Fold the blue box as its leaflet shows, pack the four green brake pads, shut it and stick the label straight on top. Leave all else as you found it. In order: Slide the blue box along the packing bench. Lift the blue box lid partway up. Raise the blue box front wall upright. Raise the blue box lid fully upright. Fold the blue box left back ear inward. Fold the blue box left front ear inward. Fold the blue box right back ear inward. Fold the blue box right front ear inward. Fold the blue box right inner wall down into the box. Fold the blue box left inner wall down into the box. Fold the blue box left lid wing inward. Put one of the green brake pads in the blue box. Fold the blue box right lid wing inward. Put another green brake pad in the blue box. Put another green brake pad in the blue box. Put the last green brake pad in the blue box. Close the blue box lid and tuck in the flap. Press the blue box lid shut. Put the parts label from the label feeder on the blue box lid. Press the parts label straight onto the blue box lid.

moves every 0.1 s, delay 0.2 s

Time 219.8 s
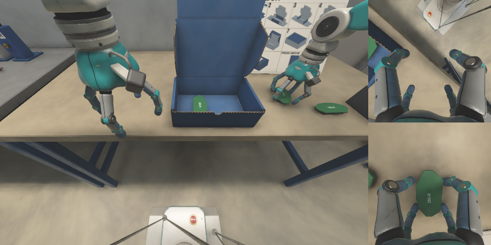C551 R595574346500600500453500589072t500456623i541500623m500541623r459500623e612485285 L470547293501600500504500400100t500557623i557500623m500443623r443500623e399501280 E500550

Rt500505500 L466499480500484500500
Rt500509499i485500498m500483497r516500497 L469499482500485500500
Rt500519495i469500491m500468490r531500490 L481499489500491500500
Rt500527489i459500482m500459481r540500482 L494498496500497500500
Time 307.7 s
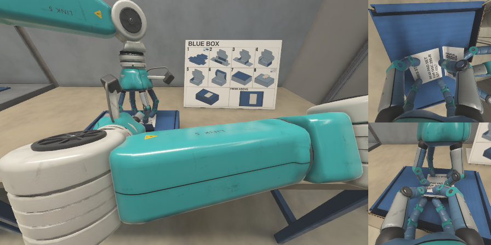C537 R466547307473542587570571488020t500484623i517500623m500517623r483500623e552524274 L468550322499598478565484425049t500532623i533500623m500469623r468500623e412484292 E500536

Li503500501
L499505498i502500501
L499505498499501500500m500488501
Li501500501
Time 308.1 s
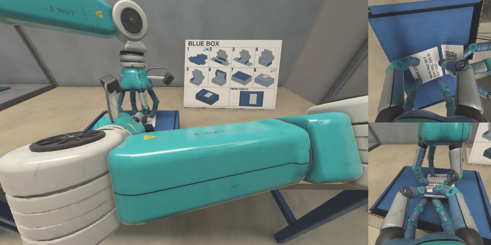C537 R466547307473542587570571487020t500484623i517500623m500517623r483500623e552524274 L468549322497597478561484423050t500532623i534500623m500469623r468500623e412484292 E500536

hold
L499503499
L498498499i501500501
L497493501i500500501m500490502
L495490502500499500500
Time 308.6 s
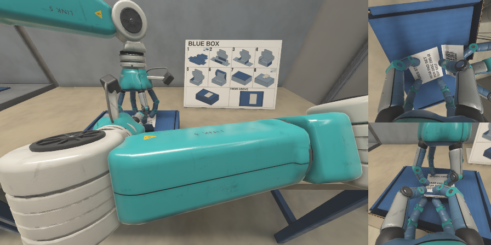C537 R466547307473542587570571487020t500484623i517500623m500517623r483500623e552524274 L468550322498598478561484422051t500532623i533500623m500467623r468500623e412484292 E500536

L493489502502498500500i498500499m500502500
L490492502504498500500i498500499m500508499
L487497501505498499500m500509498
L485499501505497499500m500507499
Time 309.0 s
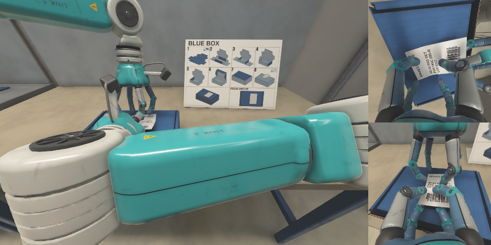C537 R466547307473542587570570487020t500484623i517500623m500517623r483500623e552524274 L466547323498598479562485423060t500532623i533500624m500458625r468500623e410482291 E500536

L485498501505497500500
L486497501506497500500
L486498501506496500500
L485499501505496499500
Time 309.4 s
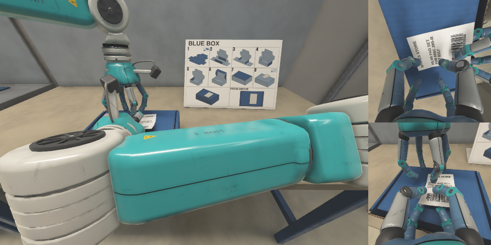C537 R466547307473542587570570487020t500484623i517500623m500517623r483500623e552524274 L460546324499599486565490424051t500532623i532500623m500467623r468500623e403481289 E500536

L485499501505497499500
L486498501506497500500
L487498501506497500500
L487501500504498499500
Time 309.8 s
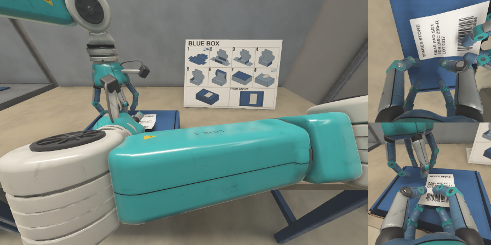C537 R466548307473542587570570487020t500484623i517500623m500517623r483500623e552524274 L453546325500600495569496427050t500532623i532500623m500468623r468500623e395480286 E500536

L487503500503499500500
L487505501503500500500
L488506501503500500500
L493509500
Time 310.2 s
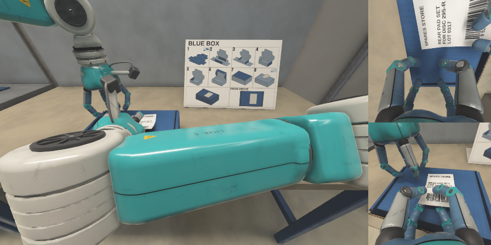C537 R466548307473542587570570487020t500484623i517500623m500517623r483500623e552524274 L447547326501600502571501430050t500532623i532500623m500468623r468500623e390480282 E500536

L498510499
L500506499
hold
hold
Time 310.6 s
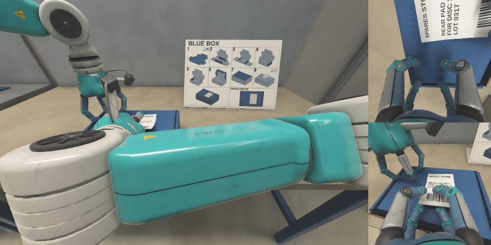C537 R466547307473542587570570487020t500484623i517500623m500517623r483500623e552524274 L444551326500600504571503430050t500532623i532500623m500468623r468500623e388482281 E500536

R503498500
R506498500 Lr500500501
R507499499 Li499500500
R506499499 Lt500500501
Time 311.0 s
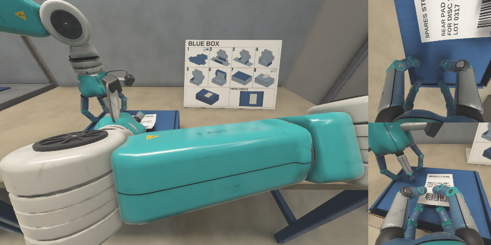C537 R467547307473542587570571487020t500484623i517500623m500517623r483500623e552524274 L444551326500600504571503430050t500532623i532500623m500468623r468500623e388482281 E500536

R504499500
hold
Lr500500501
hold
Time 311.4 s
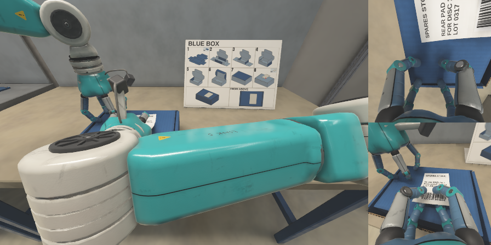C537 R469548307473542587570571488020t500484623i517500623m500517623r483500623e555524274 L444551326500600504571503430050t500532623i531500623m500468623r468500623e388482281 E500536

Rt500504500i496500500m500496500r504500500
Rt500505500i495500500
Rt500505500i495500500m500495500r505500500
Rt500505500i495500500m500495500r505500500
Rt500505500i495500500m500495500r505500500
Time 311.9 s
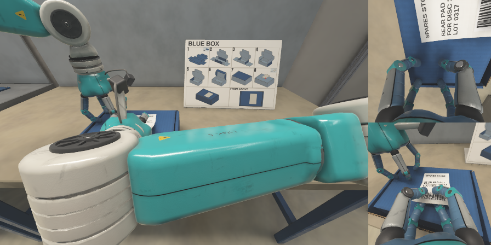C537 R469548307473542587570571487014t500487623i514500623m500514623r486500623e555524274 L444551326500600504571502430050t500532623i531500623m500468623r468500623e388482281 E500536

Rt500505500i494500500m500495500r505500500
Rt500505500i494500500m500495500r505500500
Rt500500499i494500500m500494500r501500500 Lt500501500
Rt500506497i492500496m500493496r508500496
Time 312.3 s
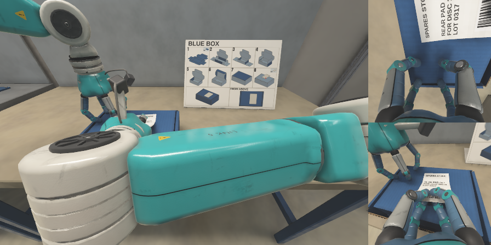C537 R469548307473542587570571487004t500492624i509500624m500509624r491500623e555524274 L444551326500600504571502430050t500532623i531500623m500468623r468500623e388482281 E500536

Rt500516490i478500484m500479485r521500486 Lr499500501
Rt500524483i467500471m500468472r532500474
Rt500525480i465500467m500467469r534500469
Ri466500468m500468470
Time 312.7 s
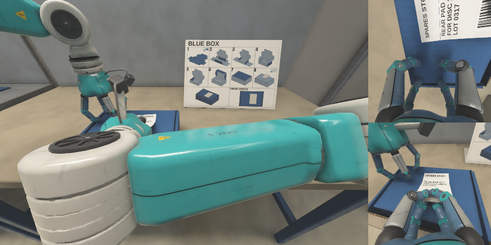C537 R469548307473542587570570487000t500494623i507500624m500507623r493500623e555524274 L444551326500600504571503430050t500532623i531500623m500468623r468500623e388482281 E500536

Ri467500469m500468471r532500470
R500495500t500519487i473500478m500474480r526500479 Lr499500502
R500493501t500517488i475500481m500476482r524500481
R500493501t500519487i473500478m500475480r526500479
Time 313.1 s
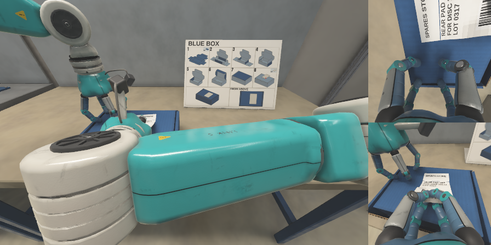C537 R469548307473542587570570487000t500495622i506500623m500506622r494500622e555524274 L444551326500600504571503430050t500532623i531500623m500468623r468500623e388482281 E500536

R500493501t500521484i470500474m500472477r529500476
R500492500t500523482i467500470m500469473r531500472
R500492500t500522483i469500472m500471475r530500474
R499493502t500518488i474500480m500476483r524500481
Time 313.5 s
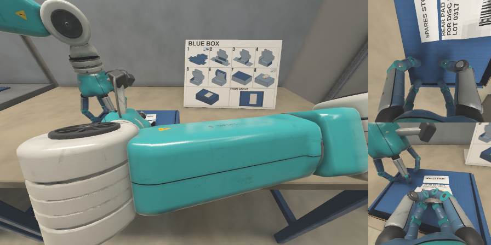C537 R469545308473542587570570488000t500495623i506500623m500506622r494500622e555523275 L444551326500600504571503430050t500532623i531500623m500468623r469500623e388481281 E500536

R499493502 Lr498500501
R499493502
R500493502m500476482
hold
